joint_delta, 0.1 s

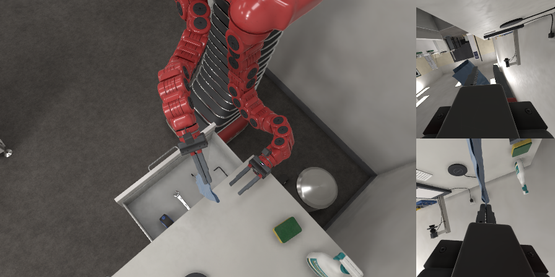R joints -74 27 22 13 42 -27 173, 544 460 493, 22 86 -47, -87 39 30, 2. L joints 89 4 -1 28 83 -31 114, 438 531 297, 100 0 -8, 2 98 18, 35. Torso joints 638. Camera 739 561 1395, -29 -21 -93, -75 66 9

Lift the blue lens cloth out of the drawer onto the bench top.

R500500500500500500500498
